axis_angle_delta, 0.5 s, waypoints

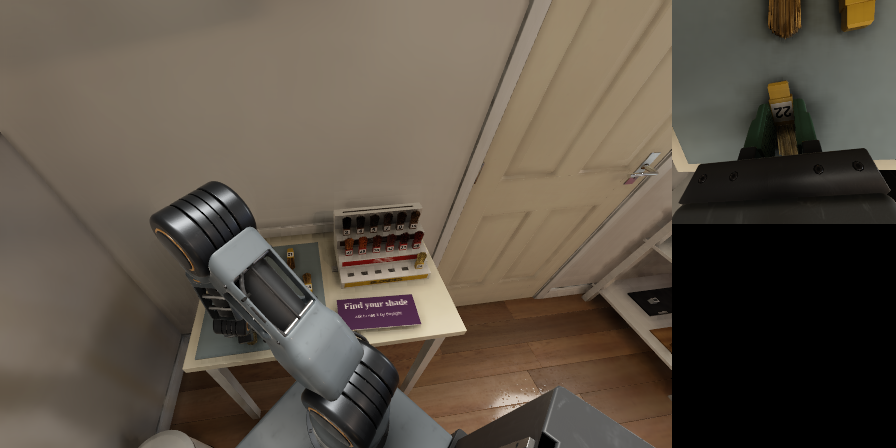R 419 2 24, 30 -21 -93, -57 -82 0, 23. Base. Head -48 44. Camera -5 106 783, 48 -53 -70, -74 -67 0

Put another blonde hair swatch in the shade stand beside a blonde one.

position: 0.8 -1.9 3.9; rotation: 0.56 -0.19 -0.81 6.8; gripper: 1.4
base: 0.0 0.0 0.0
